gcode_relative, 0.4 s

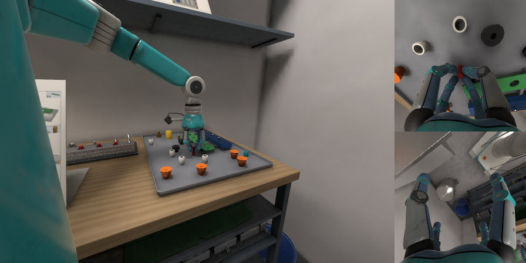R 448 -180 1047, 0 0 -100, 0 100 0, 126, tips 0 -73 123, 72 0 123, 0 72 123, -72 0 123. L 462 479 917, 1 0 -100, -23 97 -1, 15, tips 0 14 123, 17 0 123, 0 -15 123, -14 0 123. Base. Head 50 15. Camera 137 72 1118, 62 74 -26, 77 -64 0

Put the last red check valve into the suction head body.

T2 G91 G1 X0.1 Y-0.8 Z2.9 A0.0 B0.0 C0.0 S0.0
T2 M100 (thumb) 0.0 -3.1 -0.3
T2 M100 (index) -4.3 0.0 -0.1
T2 M100 (middle) 0.0 3.0 -0.2
T2 M100 (ring) 2.8 0.0 -0.2
